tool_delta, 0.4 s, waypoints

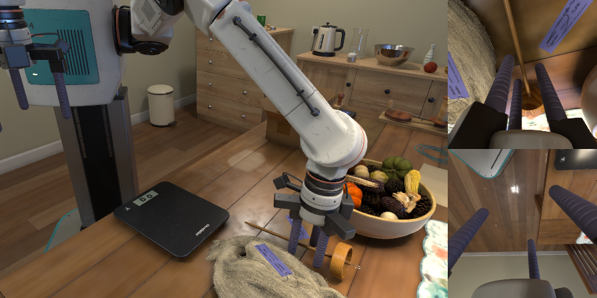R -367 223 539, 0 100 0, 99 0 16, 116. L 181 446 424, 0 100 0, 61 0 79, 44. Camera 463, 2 47 88, 100 -4 0

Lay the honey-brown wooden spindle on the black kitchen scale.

R500500500500500500500 L500500499501499500463
